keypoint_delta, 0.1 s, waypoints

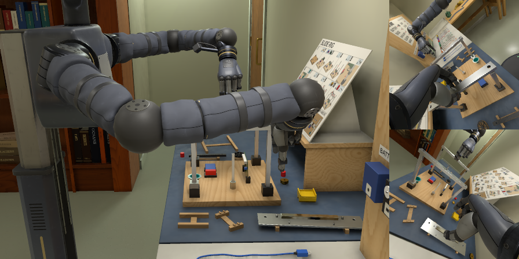R 191 339 834, 0 99 17, 2 -17 99, 41, tips 15 8 125, 15 86 126, 6 43 74, -10 40 66, -22 39 59. L 95 292 1221, 3 100 -2, 2 2 100, 15, tips 15 -31 124, 24 -61 125, 6 -61 126, -10 -43 56, -22 -42 51. Base. Camera 1362, -1 30 95, 100 2 0

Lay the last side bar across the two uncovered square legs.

R500499500499500505499501496t500500500i500500500r500500500l500500499 L501506500499499486499500513t502483495i498508497m500508496r501500500l501501501 B500500500
